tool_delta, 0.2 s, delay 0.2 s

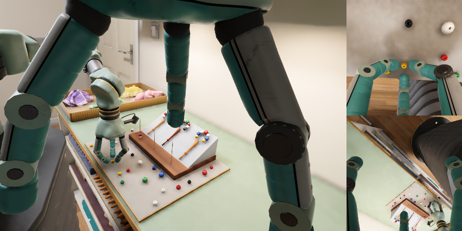R -3 88 116, 0 100 0, -79 0 62, 142, tips 0 -82 147, 71 41 147, -71 41 147. L -176 416 564, 0 100 0, 95 0 -31, 21, tips 0 18 147, 16 -9 146, -16 -9 147. Base. Camera 448, 3 41 91, 100 -7 0

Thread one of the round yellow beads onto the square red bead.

R500500500 L502501509500500500501t500500500i499500500m501501500 B500500500
